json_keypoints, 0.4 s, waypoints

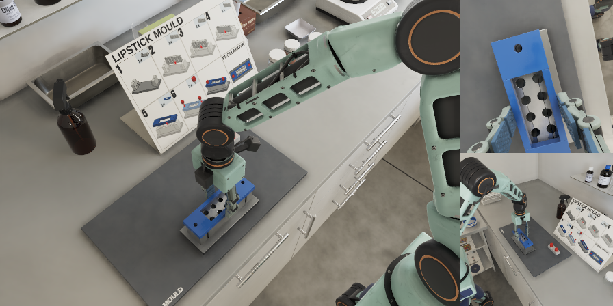R 454 139 994, 0 0 -100, -100 -7 0, 55. Base. Camera 118 411 1785, 43 -39 -81, -67 -75 0
{"arm": {"points": [454.3, 139.4, 1113.9, 491.5, 142.0, 993.9, 416.8, 136.5, 994.0]}, "base": [0.0, 0.0, 0.000]}

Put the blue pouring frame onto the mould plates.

{"arm": {"points": [453.6, 140.7, 1110.4, 486.3, 143.1, 990.4, 421.3, 138.4, 990.3]}, "base": [-0.3, -0.3, 0.000]}
